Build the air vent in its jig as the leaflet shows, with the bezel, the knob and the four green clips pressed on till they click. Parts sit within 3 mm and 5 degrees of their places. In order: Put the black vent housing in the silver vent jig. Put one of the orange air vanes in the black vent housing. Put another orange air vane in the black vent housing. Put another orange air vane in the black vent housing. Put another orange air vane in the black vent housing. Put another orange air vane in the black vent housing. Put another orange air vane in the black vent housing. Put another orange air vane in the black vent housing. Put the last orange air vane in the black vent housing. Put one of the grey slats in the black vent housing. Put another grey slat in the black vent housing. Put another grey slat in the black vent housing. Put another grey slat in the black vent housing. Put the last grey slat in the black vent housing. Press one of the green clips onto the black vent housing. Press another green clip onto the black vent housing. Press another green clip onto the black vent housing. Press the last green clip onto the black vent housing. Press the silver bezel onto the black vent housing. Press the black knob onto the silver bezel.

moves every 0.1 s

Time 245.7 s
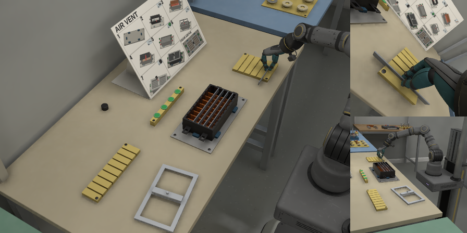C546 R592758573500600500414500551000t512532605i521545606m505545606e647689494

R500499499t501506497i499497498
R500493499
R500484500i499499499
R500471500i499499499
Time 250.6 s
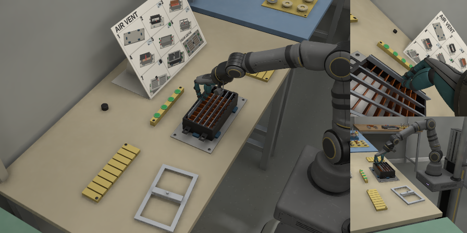C546 R524744514495600499422496562000t512532604i519543606m506546605e613669468

R500504500
R500504500
hold
hold
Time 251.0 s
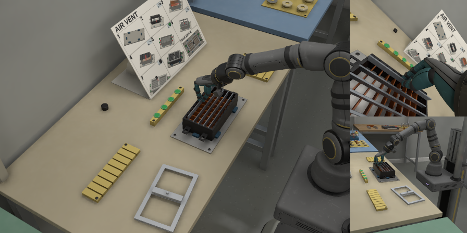C546 R524745514495600500422496562000t512532604i519543606m506546605e613669468

R500501501
hold
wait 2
R499500500
R499500499
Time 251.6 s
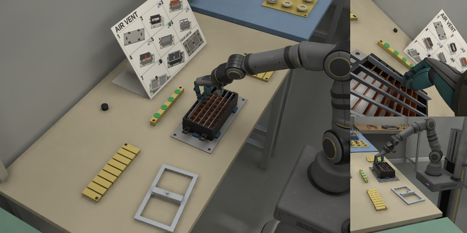C546 R524746514495600500422496562000t512532604i519543606m506546605e613669468

R498500499500499500500
hold
hold
R500501501
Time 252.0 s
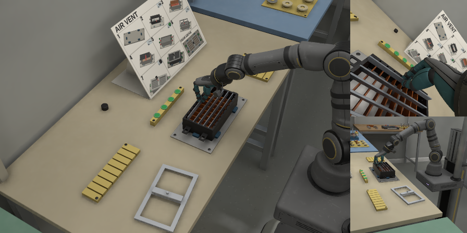C546 R523746514495600500421496562000t512532604i519543606m506546605e613669468

hold
R501502501t501505499i500498499m500497500
Ri500498498
Rm499497499
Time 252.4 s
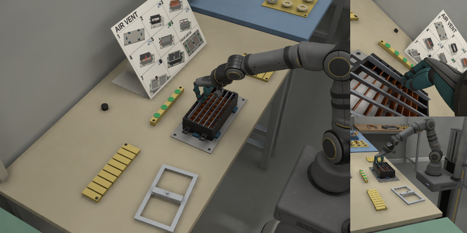C546 R523746514495600500421496562000t512532605i520542606m506545605e613669468

Ri500499499
hold
hold
hold
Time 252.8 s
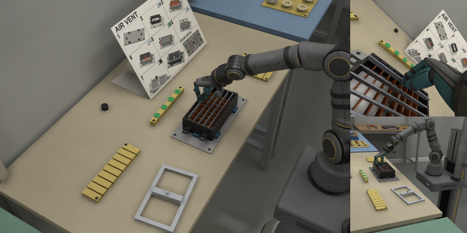C546 R523746514495600500421496562000t512532605i520542605m505545605e613669468

Re497499496
Re495499492
Re493498489
Re493499488
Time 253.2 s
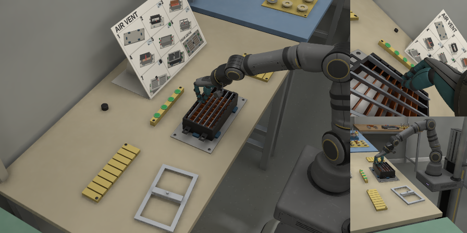C546 R523746514495600500421496562000t512532605i520542605m505545605e611669467

Re493499488
Re493499489
R500500501
R500502501
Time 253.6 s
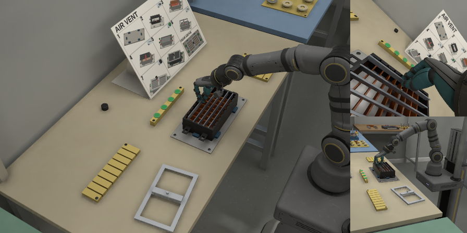C546 R523746514495600500421496562000t512532605i520542605m505545605e609669463

R500504501502500500500
R500504500503500502500
R501503500504500504500
R501501500504500506500t501508498m500497499
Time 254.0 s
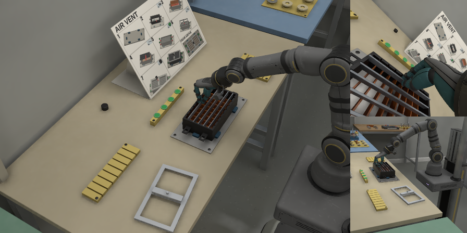C546 R523748514493600503422492562000t512532605i520542605m505545605e609669462

R501501500505500506500
R501500500505500506500
R501500500505500506500i500499500
R501500500505500507500
